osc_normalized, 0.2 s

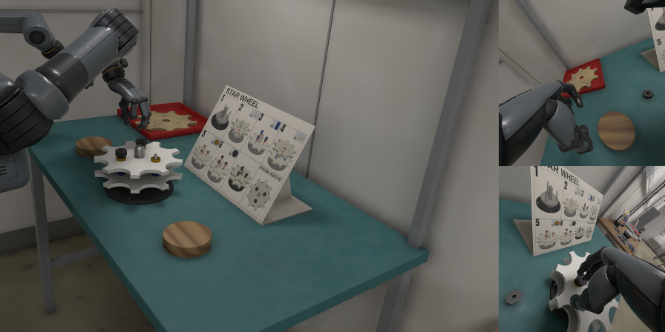R 509 73 1033, -1 -1 -100, 32 -95 1, 40, tips 17 18 123, 26 75 125, 6 75 125, -13 40 66. L 465 341 1068, 4 -13 -99, -97 -25 -1, 21, tips 17 -21 107, 26 -72 109, 6 -44 75, -13 -41 66. Base. Camera -216 -1130 1539, 65 64 -41, 72 -68 9

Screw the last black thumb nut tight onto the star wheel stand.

[0.200, 0.189, -0.045, 0.003, 0.020, 0.669, 0.16, 0.000, 0.000, 0.000, 0.000, 0.000, 0.000, 0.000, 0.000, 0.000, 0.000, 0.000, 0.000, 0.000, 0.000, 0.000, 0.000, 0.000, 0.000, 0.56, 0.000, 0.000, 0.000, 0.000, 0.000, 0.000, 0.000, 0.000, 0.000, 0.000, 0.000, 0.000, 0.000, 0.000, 0.000]
